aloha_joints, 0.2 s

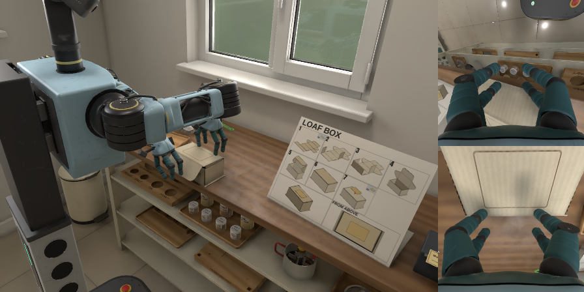R joints 91 7 -108 69 97 -74 -34, 513 -2 92, 0 0 -100, -8 100 0, 73, tips 19 -45 131, 19 44 131, -19 46 132, -19 -47 132. L joints 66 38 -98 125 55 -59 6, 327 -8 48, 9 -40 -91, -4 91 -41, 34, tips 18 25 131, 19 -25 131, -19 -25 131, -19 28 132. Torso joints 702. Base. Camera -220 -857 718, 59 65 -48, 75 -66 2
[1.146, 0.655, -1.710, 2.174, 0.953, -1.032, 0.100, 0.30, 0.018, 0.025, 0.131, 0.019, -0.025, 0.131, -0.019, -0.025, 0.131, -0.019, 0.028, 0.132, 1.585, 0.123, -1.886, 1.205, 1.701, -1.286, -0.588, 0.65, 0.019, -0.045, 0.131, 0.019, 0.044, 0.131, -0.019, 0.046, 0.132, -0.019, -0.047, 0.132, 0.702, 0.000, 0.000, 0.000]

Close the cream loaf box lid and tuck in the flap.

[1.147, 0.656, -1.708, 2.170, 0.957, -1.030, 0.093, 0.30, 0.018, 0.025, 0.131, 0.019, -0.025, 0.131, -0.019, -0.024, 0.131, -0.019, 0.030, 0.132, 1.585, 0.119, -1.884, 1.188, 1.701, -1.287, -0.601, 0.70, 0.019, -0.048, 0.131, 0.019, 0.047, 0.131, -0.019, 0.046, 0.132, -0.019, -0.047, 0.131, 0.702, 0.000, 0.000, 0.000]
